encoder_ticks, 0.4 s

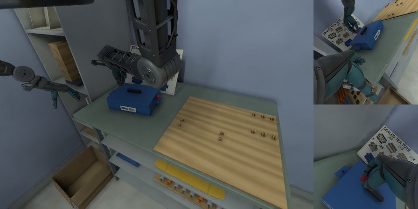R joints 16 5 -60 84 -15 -67 59, 441 72 143, 0 0 -100, 99 11 0, 10, tips 16 34 124, 24 60 125, 6 58 125, -10 42 57. L joints -39 59 -17 110 55 -16 -26, 247 312 97, 0 0 -100, -74 67 0, 96, tips 15 12 123, 21 -106 124, 4 -106 125, -13 -107 122. Torso joints 611. Base. Camera -242 -350 532, 77 23 -59, 26 -97 -5
2235,2101,1365,3006,1882,1283,2716,10,16,34,124,24,60,125,6,58,125,-10,42,57,1602,2718,1853,3295,2669,1866,1748,96,15,12,123,21,-106,124,4,-106,125,-13,-107,122,611,0,0,2048

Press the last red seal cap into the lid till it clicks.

2343,1978,1274,2796,1915,1323,2797,0,17,39,123,23,58,124,6,55,123,-10,43,57,1602,2719,1852,3295,2670,1868,1748,96,15,12,123,21,-106,124,4,-106,125,-13,-107,122,611,0,0,2048
